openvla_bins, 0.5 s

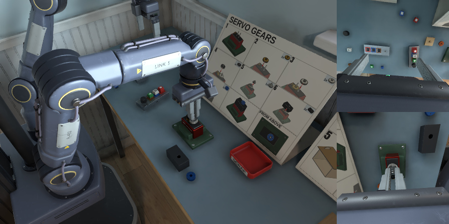R 76 5 811, 8 72 69, -83 43 -35, 9. L -71 -288 970, 8 72 69, 53 56 -64, 110. Base. Camera 662, -8 -72 -69

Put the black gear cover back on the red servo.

128 127 127 128 128 128 60 128 128 128 128 128 128 255 128 128 128
